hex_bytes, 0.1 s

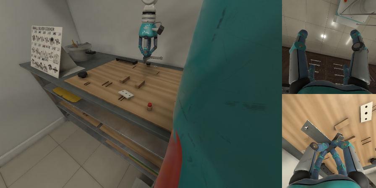R 32 134 503, 0 100 0, -96 0 29, 7, tips 0 -9 122, 16 0 123, 0 11 123, -16 0 122. L -344 142 -231, 0 100 0, 87 0 50, 126, tips 0 73 123, 73 0 123, 0 -73 123, -73 0 123. Base. Head -60 38. Camera 295, 0 62 79, 100 0 0

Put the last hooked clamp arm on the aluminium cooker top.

7F57FB7E17FF80071FFFF800800800800800800800800800800800800800800800800800800000800800800800800800800800800800800800800800800800800
